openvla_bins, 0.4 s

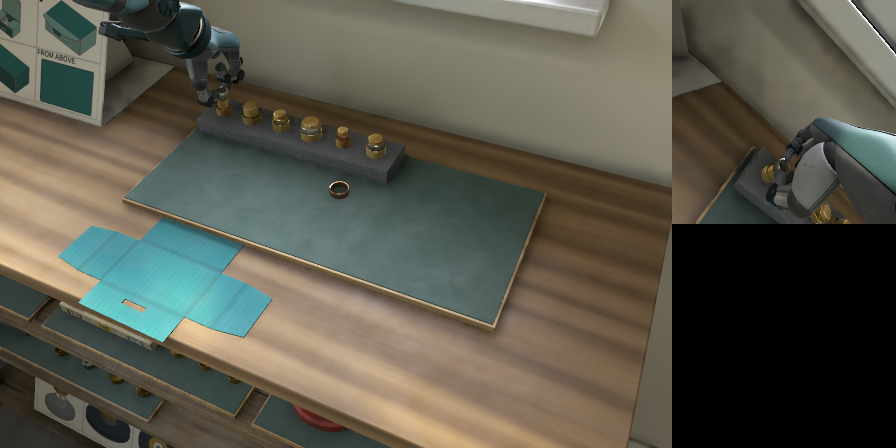R -166 -188 940, 5 71 70, 48 -64 61, 7, tips 18 31 106, 18 62 108, 6 45 65. Camera 584, -5 -70 -71

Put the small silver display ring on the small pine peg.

128 132 133 128 128 128 8 128 128 128 128 128 128 128 128 128
